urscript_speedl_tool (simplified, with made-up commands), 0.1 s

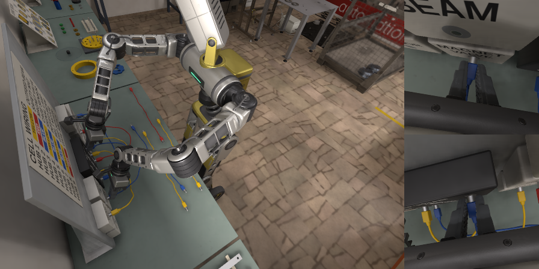R -416 757 472, -39 89 -24, -53 0 85, 13. L -303 853 302, -32 83 -46, -51 26 82, 13. Base. Camera 1743, 7 80 60, 100 -8 0

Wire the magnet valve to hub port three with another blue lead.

right: speedl(in_tool([-0.031, -0.003, -0.016, 0.00, 0.00, 0.00]), a=5)
right: rq_move(255)
left: speedl(in_tool([-0.027, -0.002, -0.017, 0.00, 0.00, 0.00]), a=5)
left: rq_move(254)
set_base([0.000, 0.000, 0.00])
